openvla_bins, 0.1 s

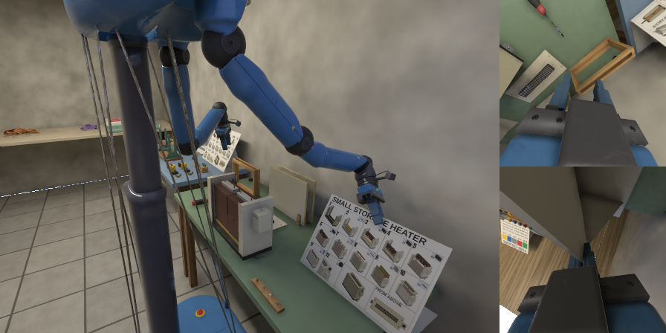R 436 185 885, 4 85 -52, 73 33 60, 7. L -132 -120 1503, 12 82 56, 28 -57 77, 46. Base. Camera 708, 0 -95 -32

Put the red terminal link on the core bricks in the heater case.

128 128 128 128 128 128 0 128 128 128 128 128 128 126 128 128 128
